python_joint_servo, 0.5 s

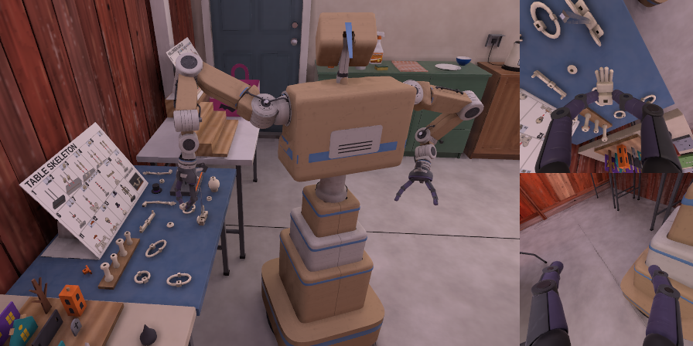R joints -36 81 -31 118 -63 14 71, -113 -324 54, -65 56 -51, 74 62 -26, 126, tips 0 -74 146, 0 74 147. L joints 129 43 90 134 46 -8 126, -10 582 148, -12 18 -98, -84 -54 0, 16, tips 0 15 145, 0 -18 146. Torso joints 438. Base. Camera -1024 586 881, 82 -23 -53, -27 -96 -1
right.servo_j([-0.624, 1.408, -0.536, 2.058, -1.091, 0.247, 1.242])
right.gripper.move(0.126)
right.move_thumb(0.000, -0.074, 0.146)
right.move_index(0.000, 0.074, 0.147)
left.servo_j([2.250, 0.753, 1.573, 2.337, 0.804, -0.142, 2.195])
left.gripper.move(0.016)
left.move_thumb(0.000, 0.015, 0.145)
left.move_index(0.000, -0.018, 0.146)
torso.move(0.438)
base.move(0.000, 0.000, 0.000)

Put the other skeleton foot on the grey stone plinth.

right.servo_j([-0.626, 1.409, -0.537, 2.058, -1.089, 0.247, 1.241])
left.servo_j([2.235, 0.406, 1.638, 2.298, 0.843, 0.012, 2.054])
left.gripper.move(0.002)
left.move_thumb(0.000, 0.010, 0.143)
left.move_index(0.000, -0.008, 0.143)
